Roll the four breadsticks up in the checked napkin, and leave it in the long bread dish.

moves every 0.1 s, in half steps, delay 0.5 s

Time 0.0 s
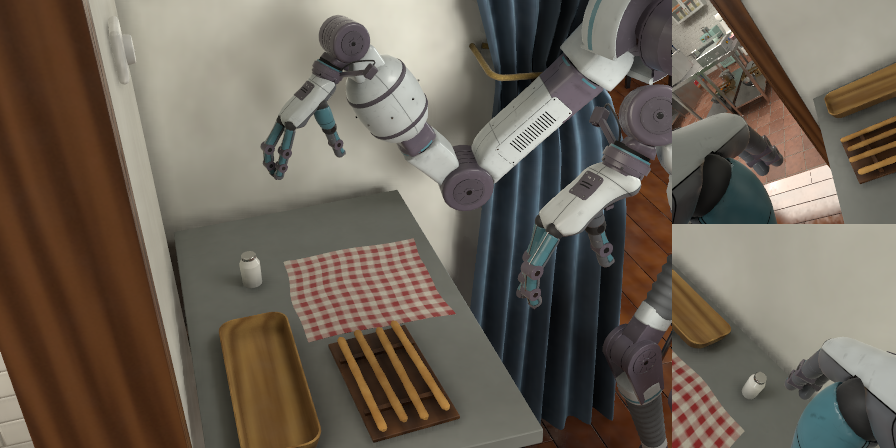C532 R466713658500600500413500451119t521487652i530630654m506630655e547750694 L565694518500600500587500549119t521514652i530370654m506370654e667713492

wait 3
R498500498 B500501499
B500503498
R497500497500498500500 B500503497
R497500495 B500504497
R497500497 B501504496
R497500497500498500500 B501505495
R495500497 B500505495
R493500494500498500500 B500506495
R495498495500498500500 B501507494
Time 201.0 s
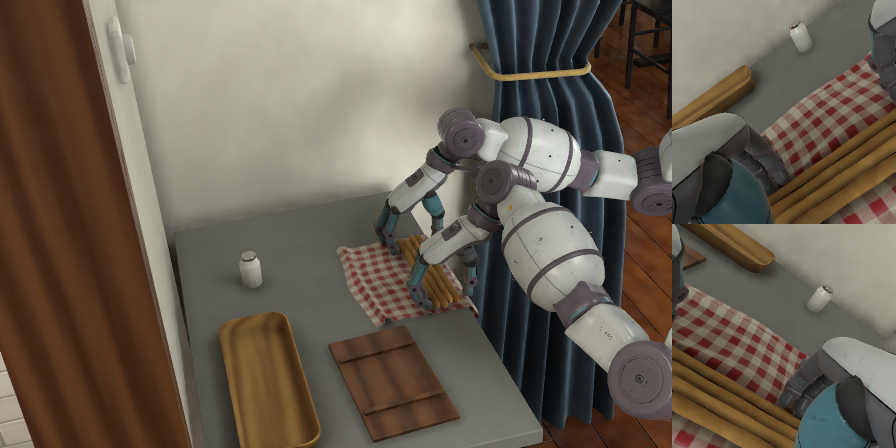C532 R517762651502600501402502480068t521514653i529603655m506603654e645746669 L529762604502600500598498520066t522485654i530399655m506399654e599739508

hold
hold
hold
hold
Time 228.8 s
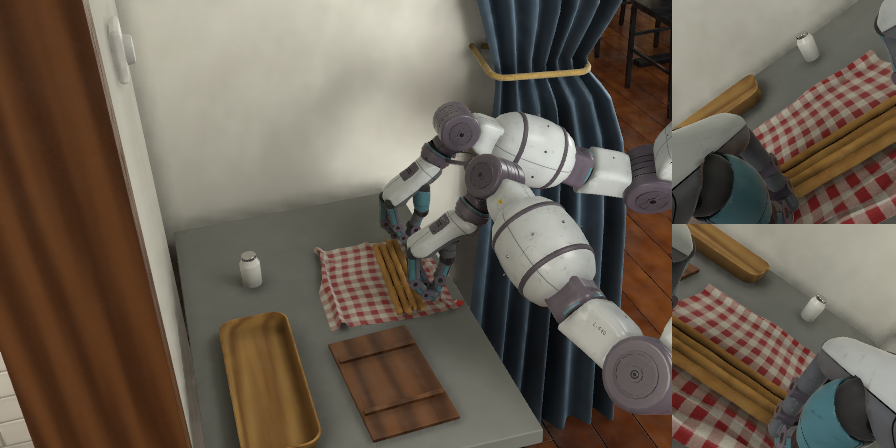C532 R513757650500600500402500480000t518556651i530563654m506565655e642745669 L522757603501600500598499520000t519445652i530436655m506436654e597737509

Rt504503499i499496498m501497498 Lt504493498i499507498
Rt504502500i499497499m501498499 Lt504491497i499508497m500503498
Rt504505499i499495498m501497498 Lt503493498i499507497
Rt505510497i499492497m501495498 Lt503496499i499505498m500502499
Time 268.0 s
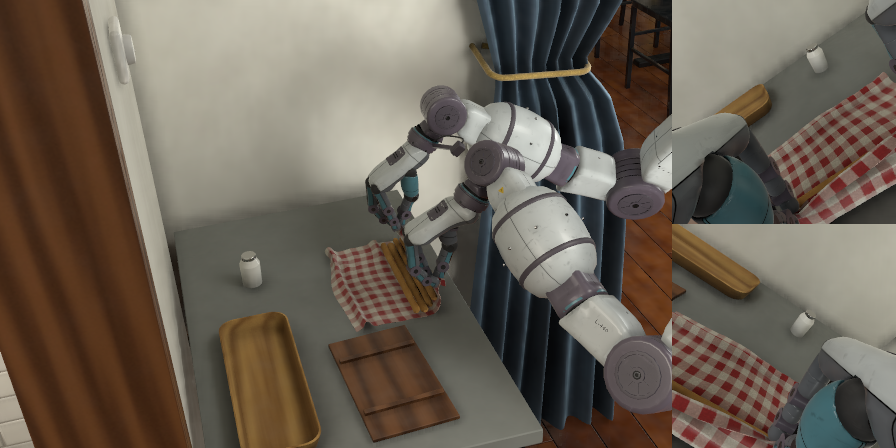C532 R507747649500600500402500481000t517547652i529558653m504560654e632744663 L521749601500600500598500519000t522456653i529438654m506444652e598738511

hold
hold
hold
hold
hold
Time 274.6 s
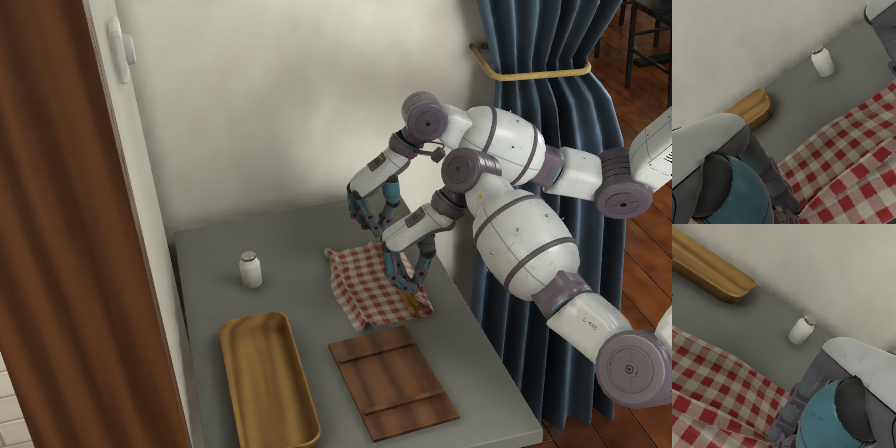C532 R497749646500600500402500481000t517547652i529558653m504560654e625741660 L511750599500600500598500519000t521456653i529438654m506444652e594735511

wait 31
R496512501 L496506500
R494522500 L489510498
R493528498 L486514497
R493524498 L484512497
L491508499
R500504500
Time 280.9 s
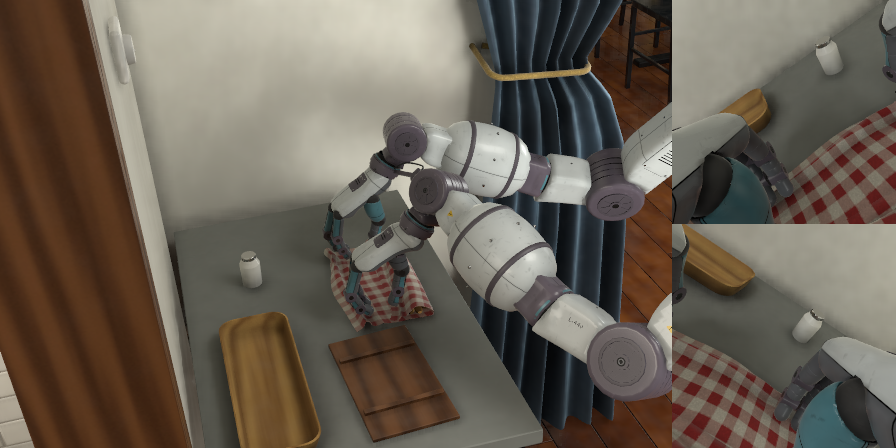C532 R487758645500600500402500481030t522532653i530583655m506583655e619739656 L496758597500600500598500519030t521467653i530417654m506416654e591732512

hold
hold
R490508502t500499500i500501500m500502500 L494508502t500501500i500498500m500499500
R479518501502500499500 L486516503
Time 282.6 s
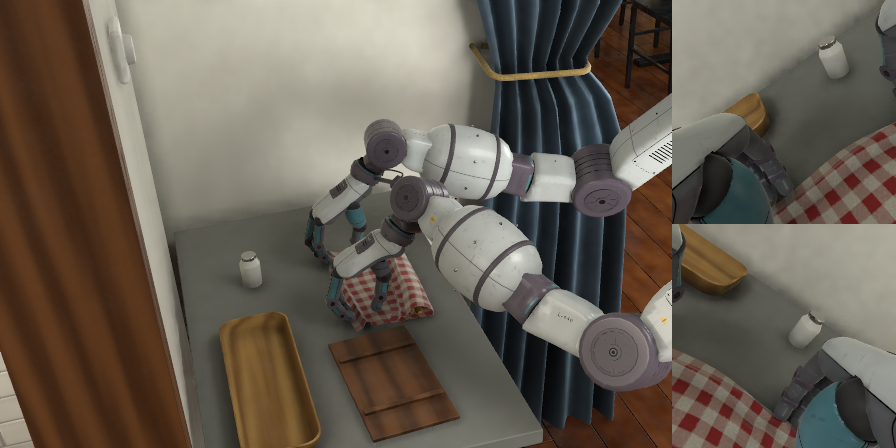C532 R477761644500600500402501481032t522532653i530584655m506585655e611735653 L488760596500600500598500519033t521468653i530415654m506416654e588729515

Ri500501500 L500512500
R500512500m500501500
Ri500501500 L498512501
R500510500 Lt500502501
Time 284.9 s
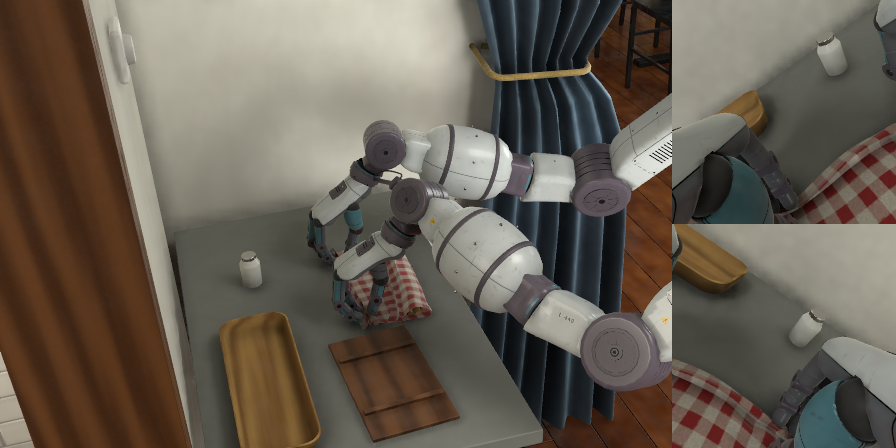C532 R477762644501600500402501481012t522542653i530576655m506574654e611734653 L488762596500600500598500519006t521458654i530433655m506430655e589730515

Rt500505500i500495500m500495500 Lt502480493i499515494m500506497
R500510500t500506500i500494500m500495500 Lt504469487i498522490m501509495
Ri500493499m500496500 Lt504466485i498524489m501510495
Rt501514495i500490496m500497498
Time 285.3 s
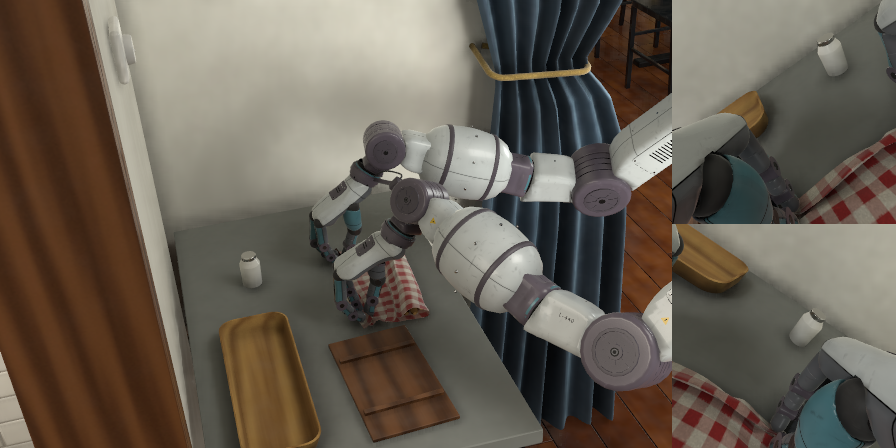C532 R477762644501600500402501481001t522547653i530569654m506568654e611734653 L488762596500600500598500519000t521453654i530435656m506436655e589729515

R498512501t502526490i499482493m501493496
Rt504536484i498475489m501490494
Rm501491496
hold
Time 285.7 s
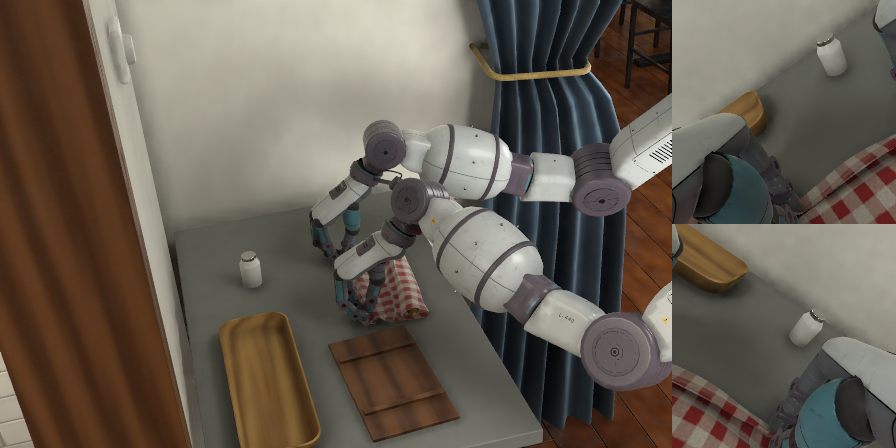C532 R478762644501600501402502481000t521549655i530567656m506562655e611734653 L488762596500600500598500519000t521451654i532437655m506439654e589730515

Rt505531486i497478490
hold
hold
hold
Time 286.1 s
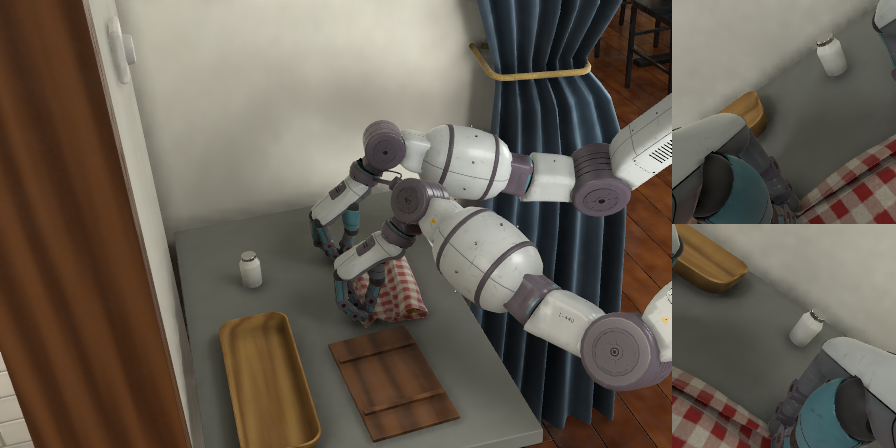C532 R477762644501600500402502481000t520553653i531564655m506558652e611734653 L488762596500600500598500519000t519450654i530436655m506438654e589730515

hold
hold
hold
hold
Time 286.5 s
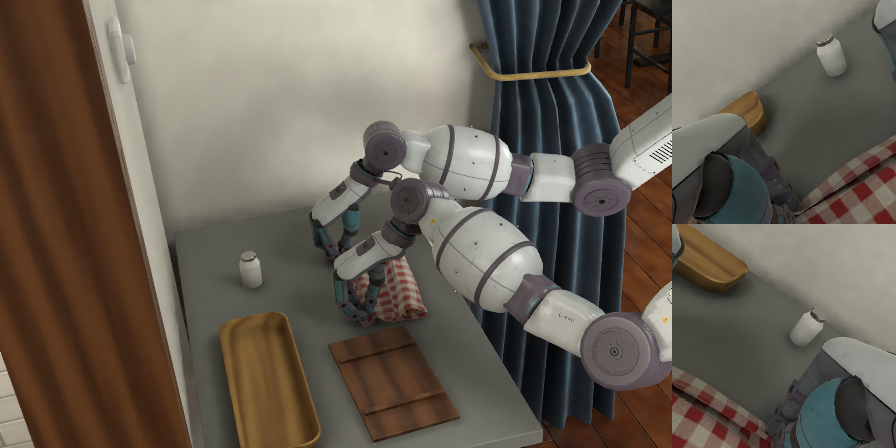C532 R477762644501600500402501481000t521556653i531563655m506558653e611734653 L488762596500600500598500519000t519450653i530436655m506438654e589730515

hold
hold
hold
hold
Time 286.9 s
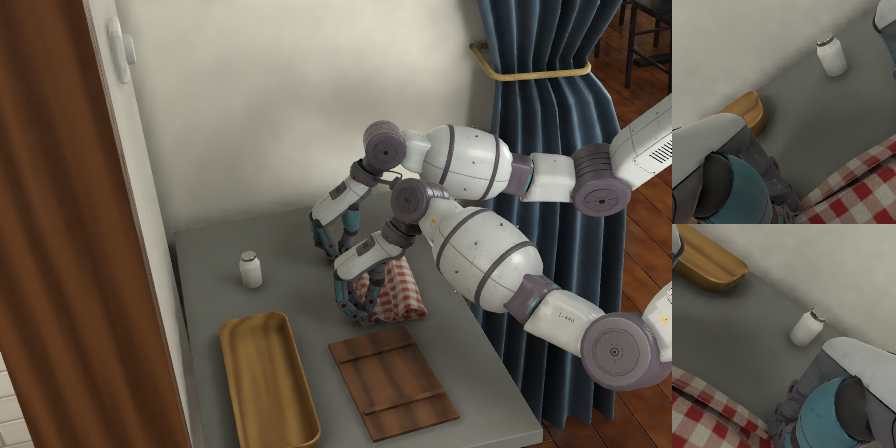C532 R477762644501600500402502481000t520556653i531563655m506558653e611734653 L488762596500600500598500519000t519450653i530436655m506438654e589730515

hold
hold
hold
hold
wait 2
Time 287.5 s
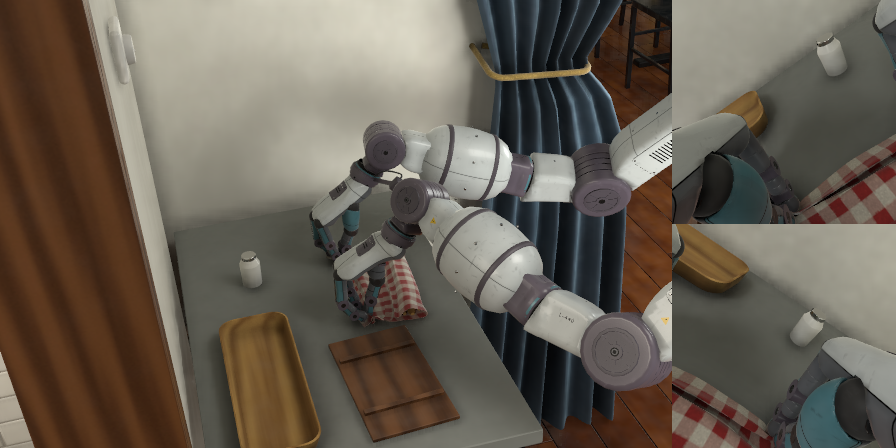C532 R477762644502600500402502481000t520556653i531563655m506558653e611734653 L488762596500600500598500519000t519450653i530436655m506438654e589730515

hold
hold
hold
hold
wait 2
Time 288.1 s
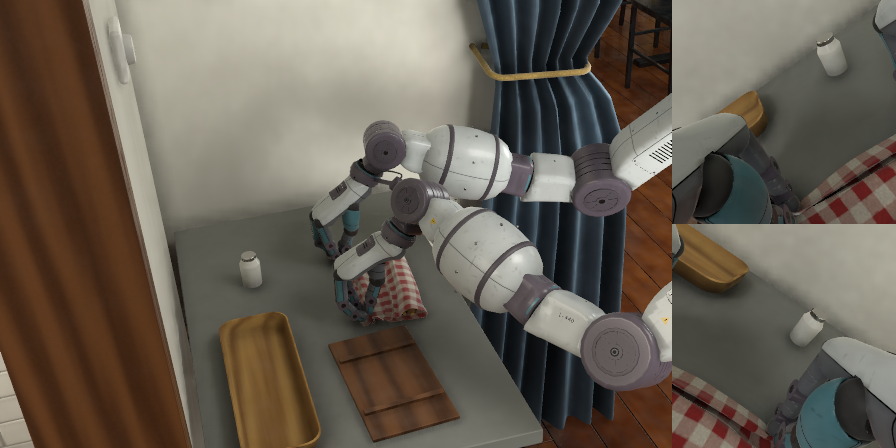C532 R477762644502600500402502481000t520556653i531563655m506558653e611734653 L488762596500600500598500519000t519450653i530436655m506437654e589730515

hold
hold
hold
hold
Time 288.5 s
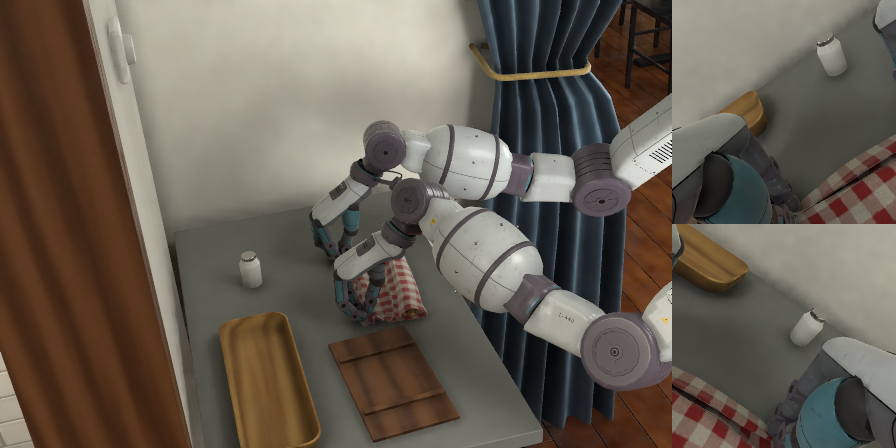C532 R477762644502600500402502481000t520556653i531563655m506558653e611734653 L488762596500600500598500519000t518450653i530436655m506437654e589730515

hold
hold
hold
hold
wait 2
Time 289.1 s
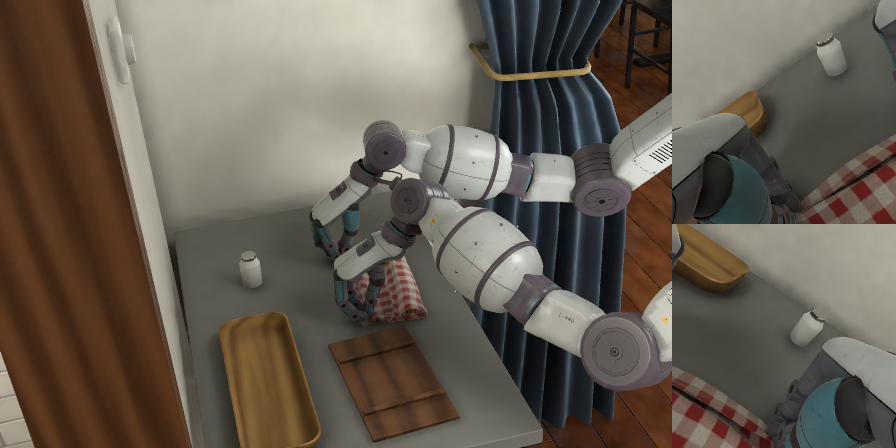C532 R477762644502600500402502481000t520556653i531563655m506558653e611734653 L488762596500600500598500519000t518450653i530437655m506437654e589730515

hold
hold
hold
hold
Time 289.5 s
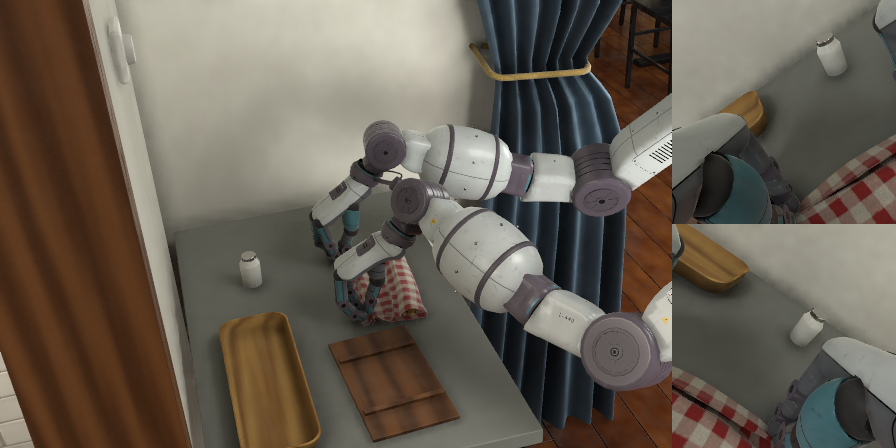C532 R477762644502600500402502481000t520556653i531563655m506558653e611734653 L488762596500600500598500519000t518450653i530437655m506437654e589730515

hold
hold
hold
hold
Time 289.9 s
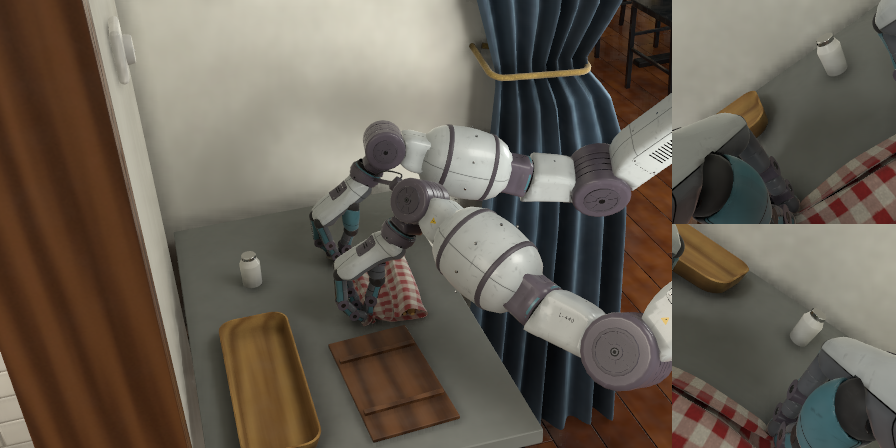C532 R477762644502600500402502481000t520556653i531563655m506558653e611734653 L488762596500600500598500519000t518450653i530437655m506437654e589730515

hold
hold
hold
hold
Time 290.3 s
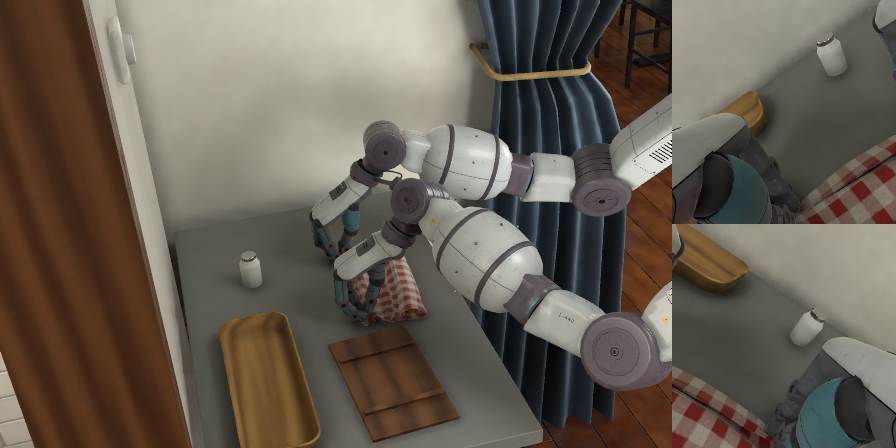C532 R477762644502600500402502481000t520556653i531563655m506558653e611734653 L488762596500600500598500519000t518450653i530437655m506437654e589730515

hold
hold
hold
hold
hold
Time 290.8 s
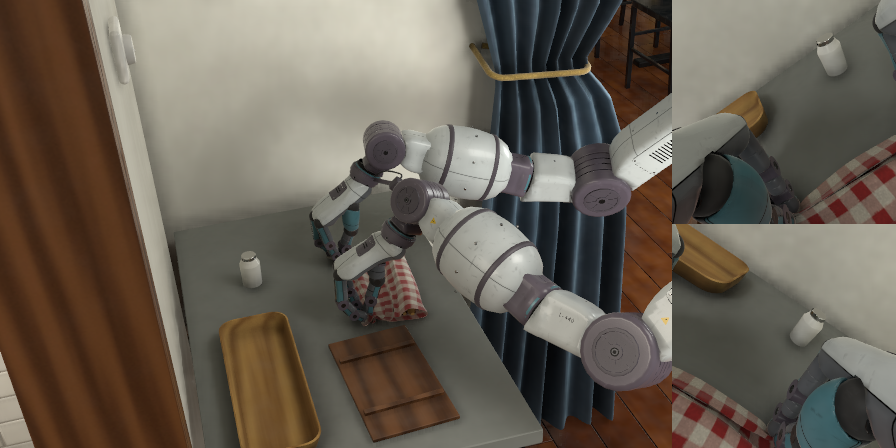C532 R477762644502600500402502481000t520556653i531563655m506558653e611734653 L488762596500600500598500519000t518450653i530437655m506437654e589730515

hold
hold
hold
hold
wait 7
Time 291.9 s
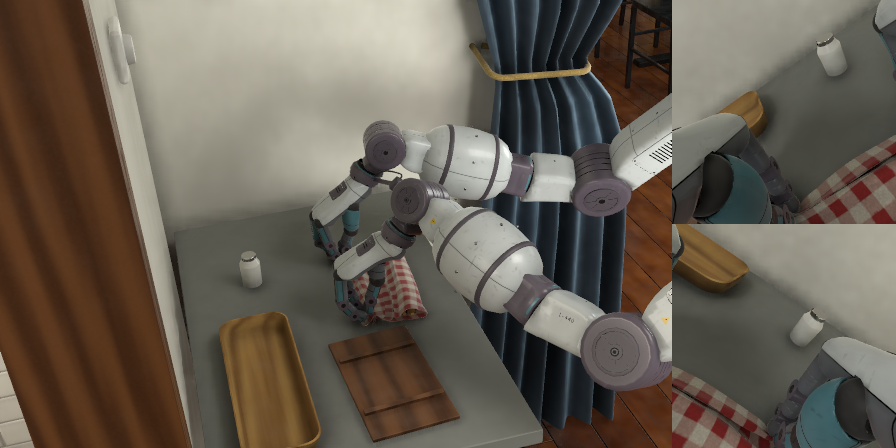C532 R477762644502600500402502481000t520556653i531563655m506558653e611734653 L488762596500600500598500519000t518450653i530437655m506437654e589730515

hold
hold
hold
hold
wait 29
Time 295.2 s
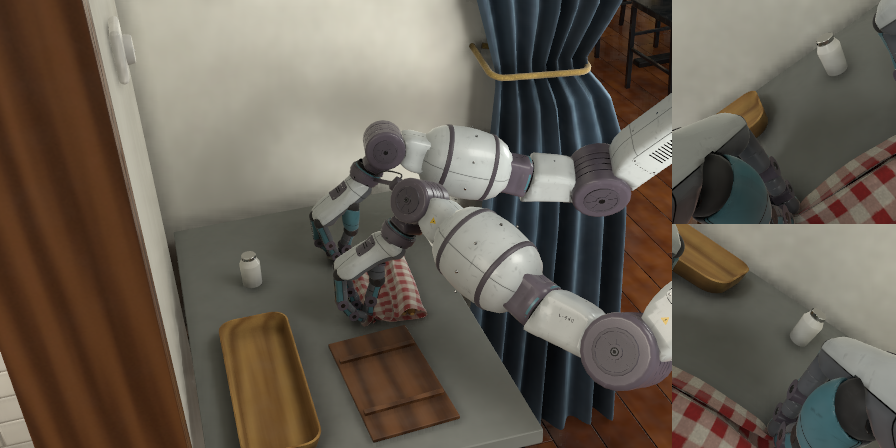C532 R477762644501600500402502481000t520556653i531563655m506558653e611734653 L488762596500600500598500519000t517450653i530438655m505437655e589730515

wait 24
R504500500500500500500 L501500497
R509492501 L503492497
R511482502501500502500 L506482498
R514476503 L511474500
R520476503 L515474501
R523474504 L518476502
R519476506 L516478503
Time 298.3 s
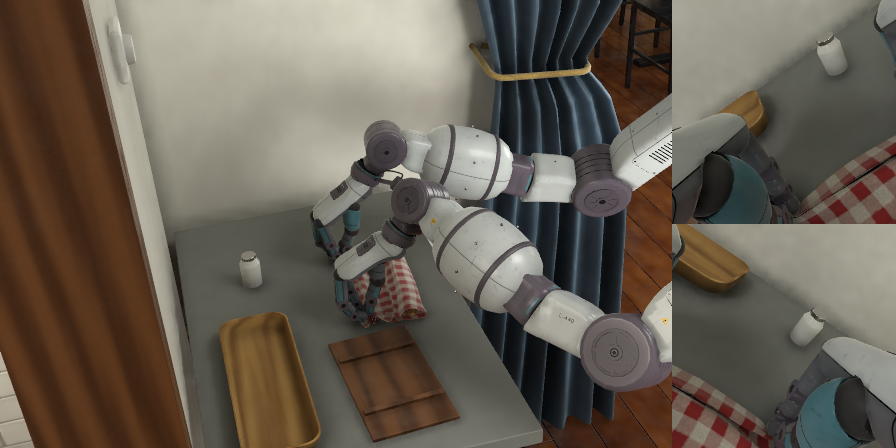C532 R478762644502600500402502481000t520556653i531564655m506558653e611735653 L488762596500600499598500519000t517450653i530438655m505436655e589730515

R516480503 L516484503499498498500
R511490500t501495501i499501500m500506502 L510492503
hold
Ri499500499
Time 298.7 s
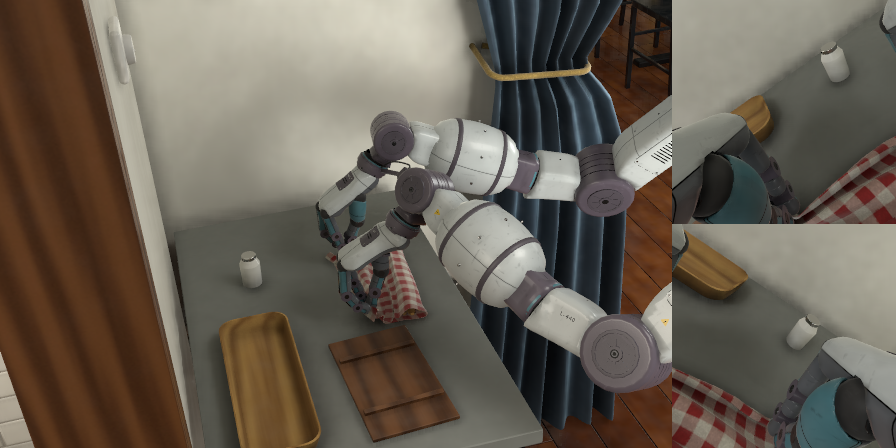C532 R482756645500600501402500481000t520556653i531564655m506558653e613736655 L491756596500600500598500519000t516450653i530438655m505436655e589730514

L500502500
Rt501503499i499494498m500502501
Rt501509497i499490497m500500499
Ri499490496
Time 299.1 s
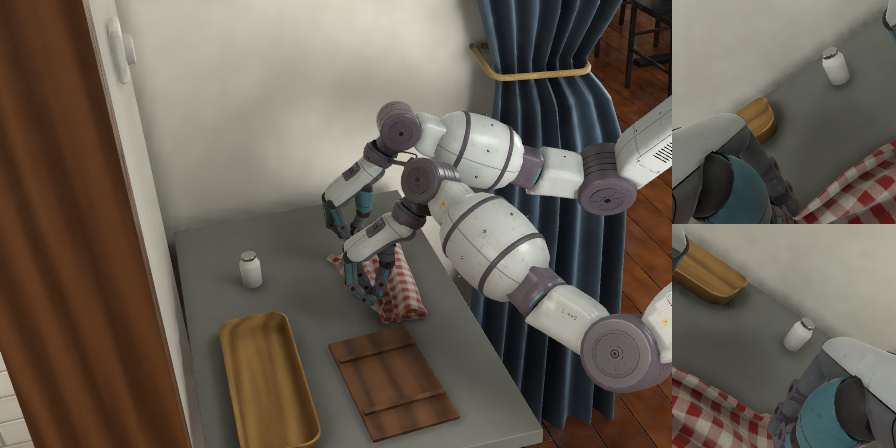C532 R485752645500600501402500481000t521555653i531565656m506560653e615736657 L493753597500600500598500520000t516450653i530439654m505436655e589730515

Rt501506498i499492497m500501500
Rt501507498i499492497 L501504502
Rt502511496i499489496m500499500
Rt502509496i499489496
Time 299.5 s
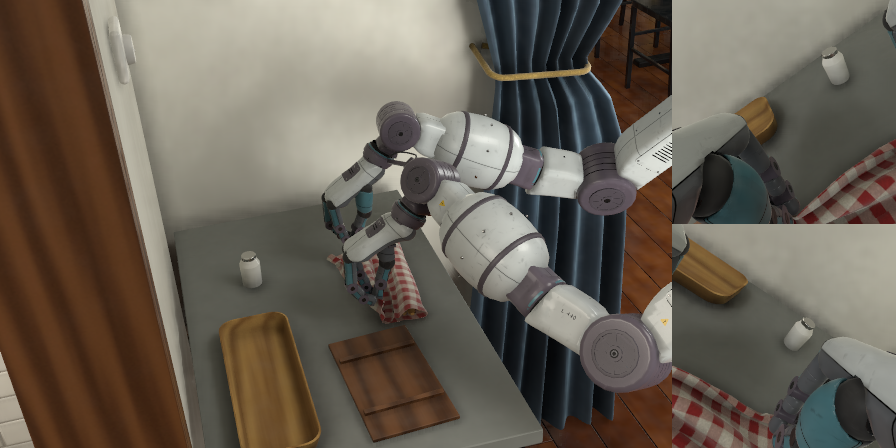C532 R484752645501600501402501481000t521555653i531567656m506561653e615736657 L493753597500600499598500520000t516450653i530439654m505436655e589730515

Rt501506497i499491496m500500501
Rt501507497
Rt502513495i498488495m500499499
Rt503518493i498484494m500497498
Rt503519492i498483493
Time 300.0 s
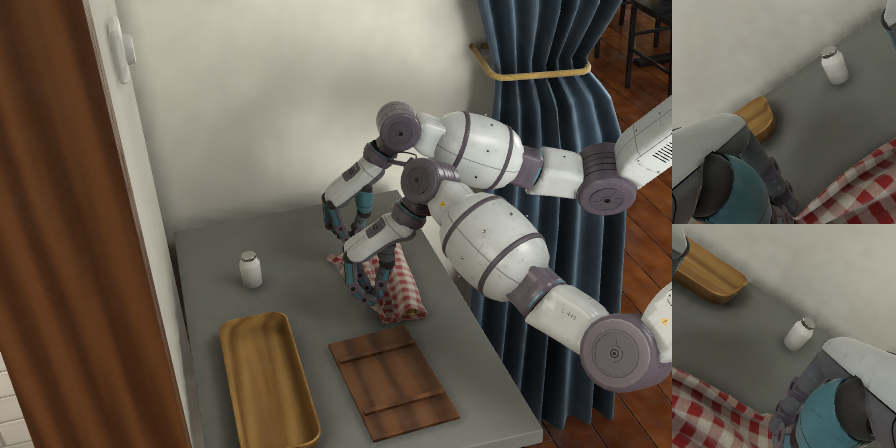C532 R485752645501600500402501481000t521556652i531567656m506561653e615736657 L494753597501600499598500520000t516450653i530439654m505436655e589730515

Rt503518493i499484494
Rt503514495i500486495m500499500
hold
Rt502508497i499490496m501500500
Rt501505499i499493497m500501501
Rt501505498i499492497
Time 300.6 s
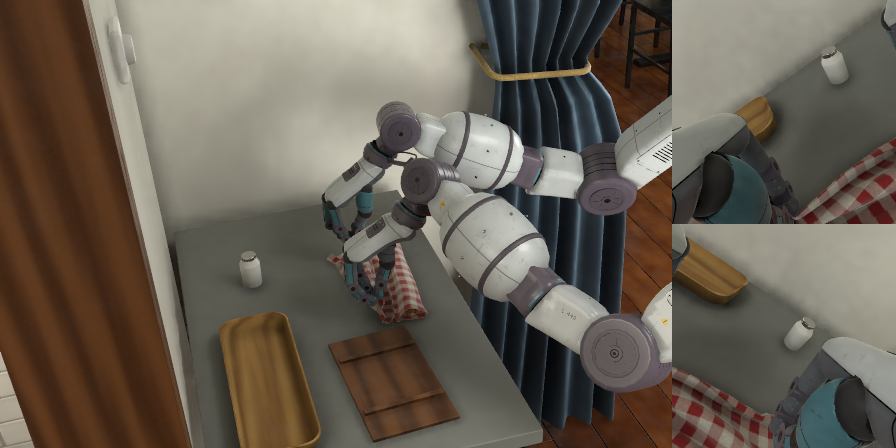C532 R485752645501600500402501481000t520556652i529566655m506560652e615736657 L494753597501600499598500520000t516450653i530439654m505436655e589730515

Rt502509497i499489496m500499500
Rt501505498i499492497m500501500
Rt501506498m500501500
Ri499491497
Rt502510497i499489496m500499500
Rt502510497
Rt502508497i499490496
Rt501503499i499494498m500502501
Rt501502499
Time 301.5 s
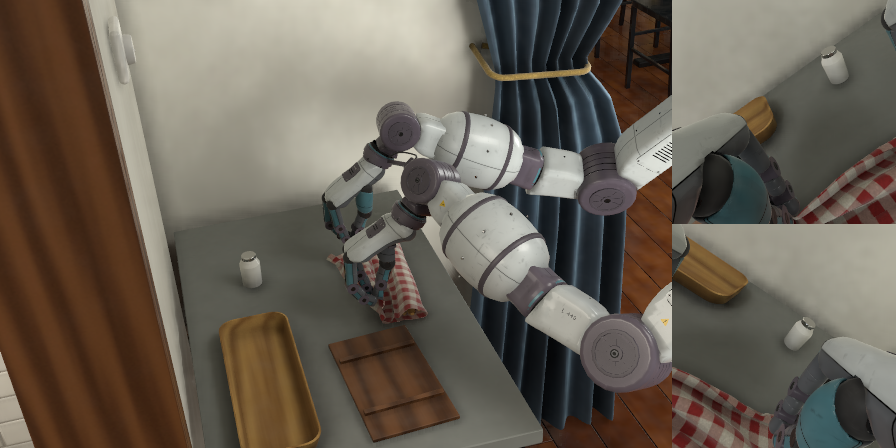C532 R485752645501600500402501481000t521555652i530566655m506561653e615736657 L494753597501600499598500520000t516450653i530439654m505436655e589730515

Rt502506498i499492497m500501500
hold
Rt502508497i500490496
Rt502510497i500489496m500499500
Rt502511496i499488496
hold
Rt501505498i499492497m500501500
Rt501503499i500493497
Rt502504498
Rt502510497i499489496m501499500
Rt502514495i499487495m501498499
Rt503518493i498484493m501496498
Rt502510496i499489496m500499499
Rt502511496i499488496
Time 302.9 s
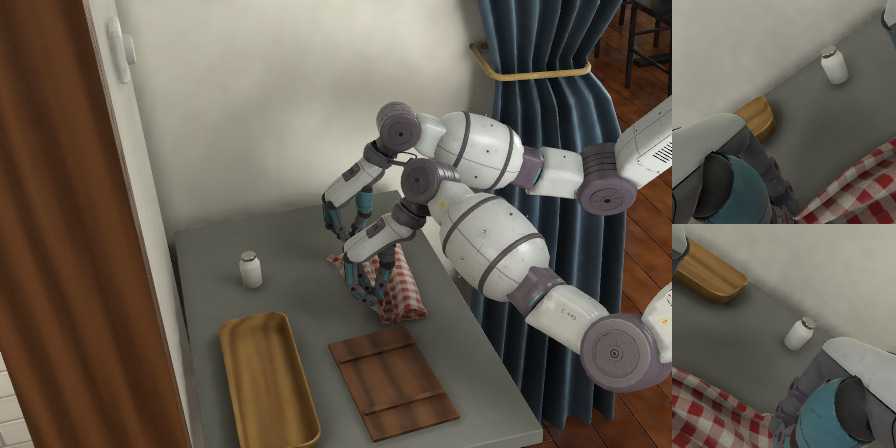C532 R485753645501600500402501481000t521555652i530566655m506561653e615736657 L494753597501600499598500520000t516450653i530439654m505436655e589730515

Rt502513495i499487495m500498499
Rt502511496i499487495
Rt502510496i499488495m500498499
Rt502511496
hold
Rt502512495i499488495
hold
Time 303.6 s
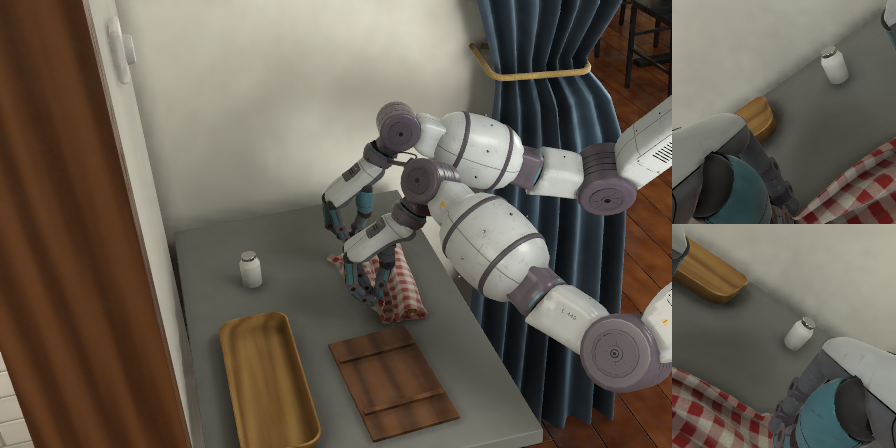C532 R485753645501600500402501481000t521556652i530566655m506561653e615736657 L494753597501600499598500520000t516450653i530439654m505436655e589730515

Rt502513495i498487495m500498499
Rt503518492i498484493m501496498
Rt503519492i498483493
Rt503518493i499483493
Rt503520492i499482493m500495498
Rt503519492
Rt502513495i498487495m500497499
Rt501506498i497491497m500499500
Rt501506498i497492497m501500500
Rt501506498m500501500
Rt501504499i499493497
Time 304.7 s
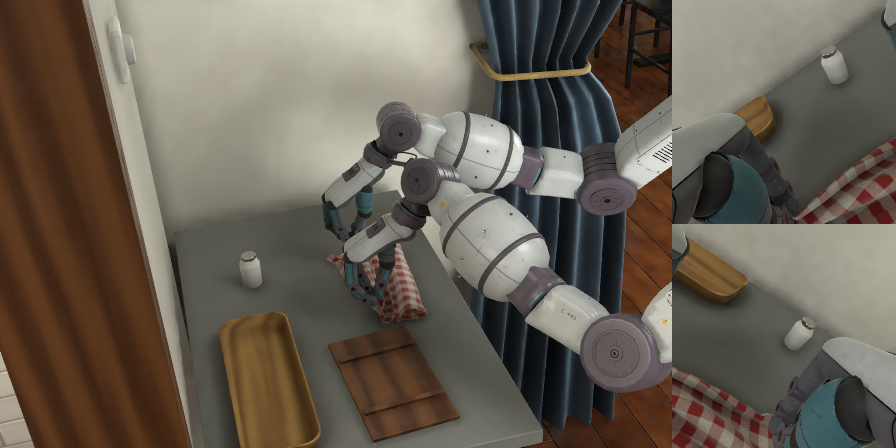C532 R485753645501600500402501481000t521556652i531566655m506561653e615736657 L494753597501600499598500520000t516450653i530439654m505436655e589730515

Rt502507497i500491496m500499499
Rt502509497i500489496
Rt502513495i499487495m500497499
Rt503517493i498484494m500496498
Rt502512495i498487495m500497499
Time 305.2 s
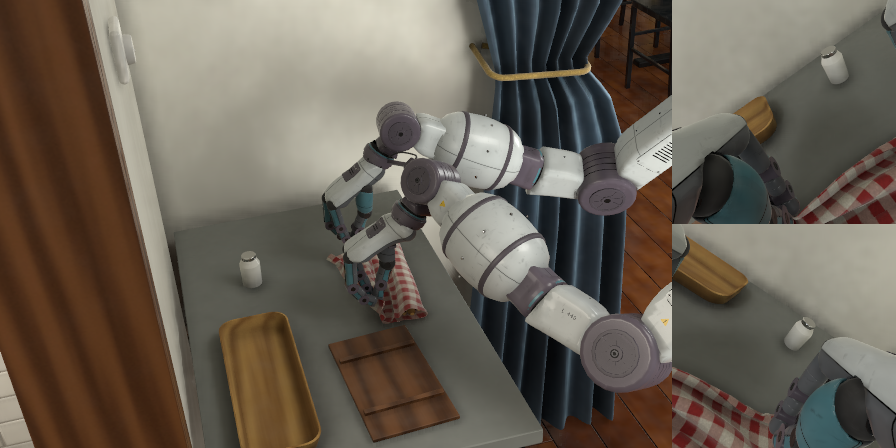C532 R485753645501600500402501481000t521555652i530566656m506562653e615736657 L494753597501600499598500520000t516450653i530439654m505436655e589730515

Rt502510496i499489495m500499499
hold
Rt503514495i499486495m501497499
Rt504521491i499481492m501495497
Ri499481492
Rt503513495i500487495m500497499
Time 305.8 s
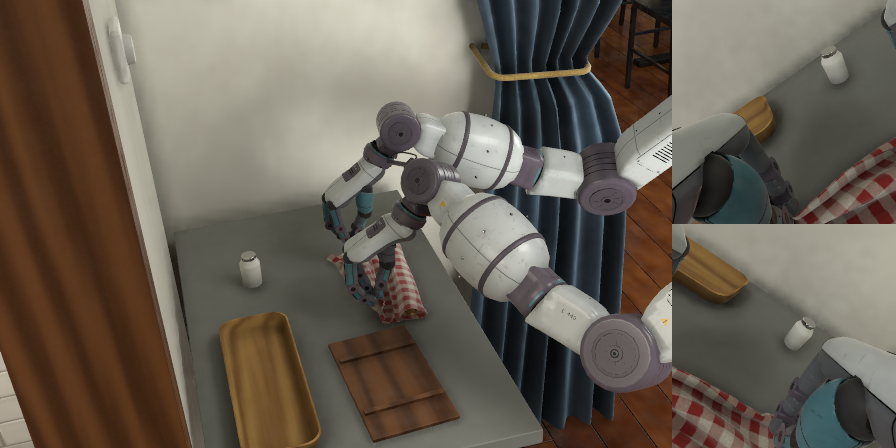C532 R485753645501600500402501481000t520556652i530566655m506561653e615736657 L494753597501600499598500520000t516450653i530439654m505436655e589730515

Rt503516494i499486494m500497499
hold
Rt503512496i499488495m501498499
Rt503510496i500489496
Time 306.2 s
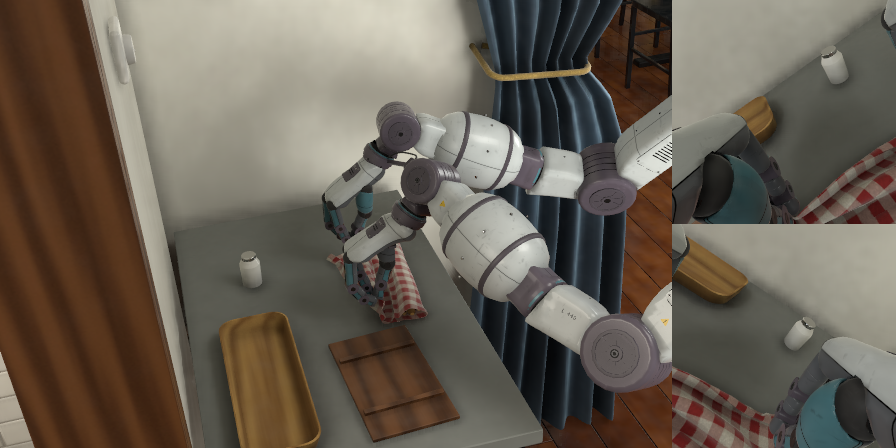C532 R485753645501600500402501481000t520556652i530566655m506561653e615736657 L494753597501600499598500520000t516450653i530439654m505436655e589730515

Rm500499499
Rt502511496i499488496m500498499
Rt502515494i498486494m500497498
hold
Rt502513495i498487495m500497499
Rt503516494i499485494m500496498
hold
Rt503512496i499488495m501498499
Rt502508497i499490496m501499499
hold
Rt503512495i499487495m500497498
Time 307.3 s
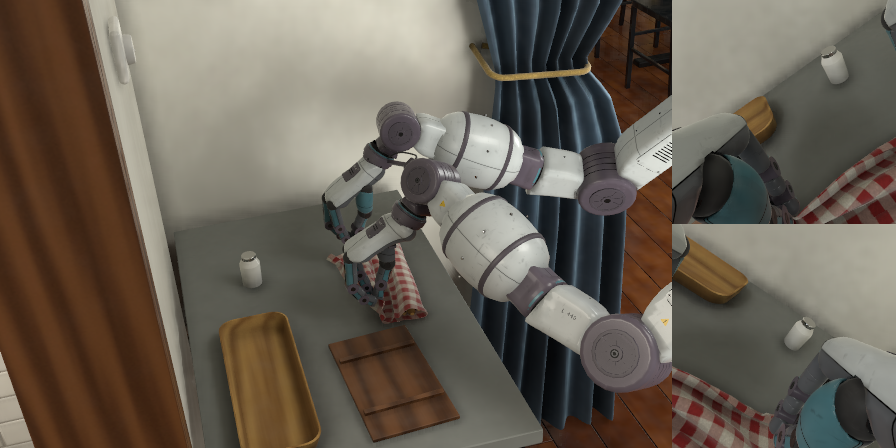C532 R485753645501600500402501481000t520556652i530566655m506561653e615736657 L494753597501600499598500520000t516450653i530439654m505436655e589730515

Rt503515494i499486494
Rt503517493i499484493m500496498
Rt503518493i499483493m501495498
Rt503519492
Rt503517493i498484494
Rt503513495i498486495m500497499
Rt502512496i498487495
Rt502509497i498489496m500498499
Rt502506498i499491497m500499500
Rt502504498i499493497m500500499
Rm500500499
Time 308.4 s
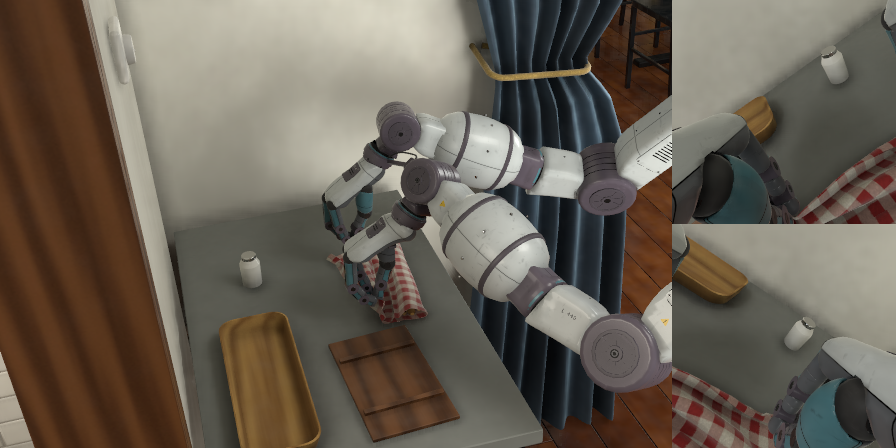C532 R485753645501600500402501481000t521557652i531566655m506562653e615736657 L494753597501600499598500520000t516450653i530439654m505436655e589730515

Rt502505498i499492497
Rt503521491i498482492m501495497
Rt504525489i498479491m501493497
hold
Rt505523490i501480491
Rt505519493i504483493m500495498
Rt505518493
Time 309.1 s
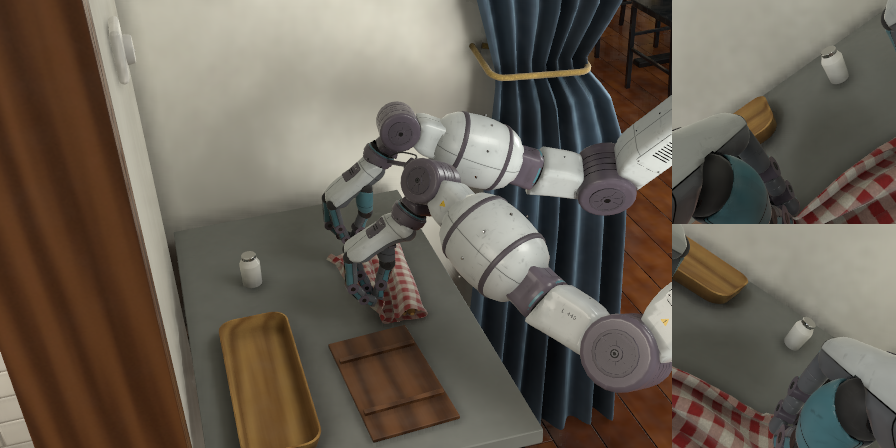C532 R485753645501600500402501481000t521555652i530566655m506562653e615736657 L494753597501600499598500520000t516450653i530439654m505436655e589730515

hold
Rt503511496i500488496m501498499
hold
hold
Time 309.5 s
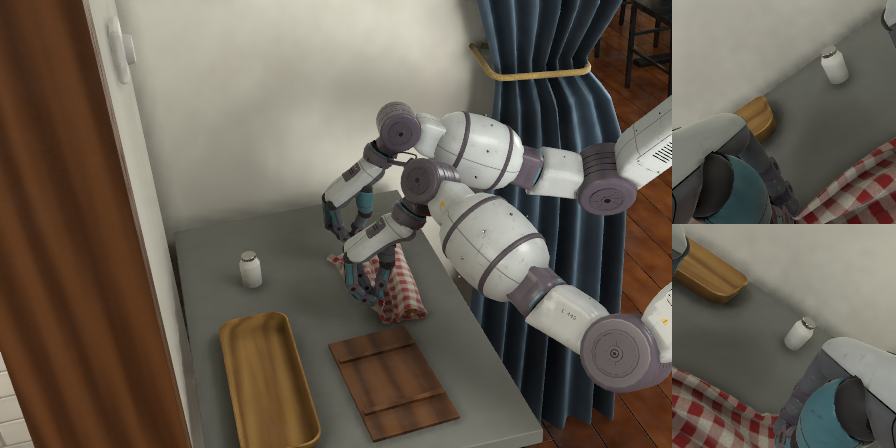C532 R485753645501600500402501481000t519555652i525567655m506562653e615736657 L494753597501600499598500520000t516450653i530439654m505436655e589730515

Rt502510497i499489496
Rt502509497m500498499
Rt502508497i500490496
Rt502507497i500491496m500499499
Rt502508497i500491496
Rt503513495i499487495m500497498
Rt504522491i498481492m500494497
hold
Rt503517493i498484494m501495498
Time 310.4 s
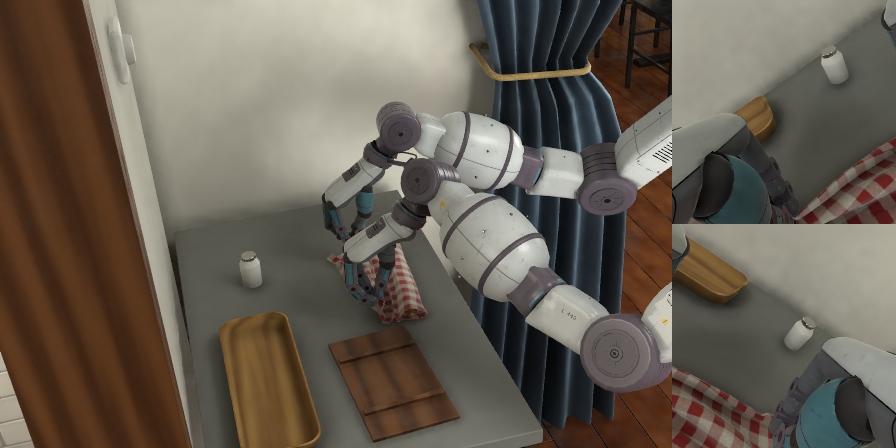C532 R485753645501600500402501481000t520555652i530566655m506562654e615736657 L494753597501600499598500520000t516450653i530439654m505436655e589730515

Rt503512496i500487495m501497499
Rt503510496i500488495m501498499
Rt503508497i500489496
Rt503509497
Rt503515494i499486494m500496498
